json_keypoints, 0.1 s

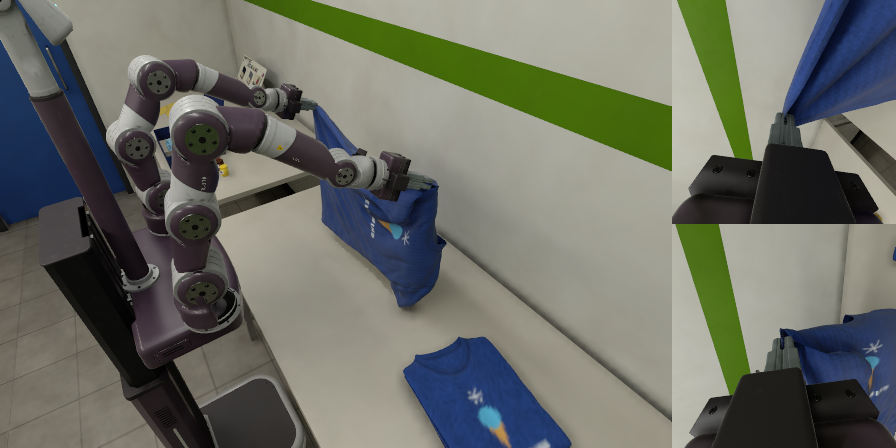R 575 -284 540, 90 -17 -40, -42 -10 -90, 4. L 584 270 540, 91 17 -38, -40 10 -91, 2. Base. Camera 31 -840 1034, 38 68 -63, 85 -52 -5
{"right": {"points": [466.2, -264.2, 587.1, 579.5, -283.2, 550.4, 569.5, -285.5, 528.7]}, "left": {"points": [475.0, 249.9, 585.8, 579.7, 270.9, 529.9, 588.6, 268.6, 550.2]}, "base": [0.0, 0.0, 0.000]}

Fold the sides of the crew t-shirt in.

{"right": {"points": [482.8, -265.6, 621.0, 598.9, -284.2, 595.5, 592.7, -286.5, 576.6]}, "left": {"points": [491.1, 250.2, 619.0, 601.7, 270.7, 576.2, 607.7, 268.3, 595.1]}}
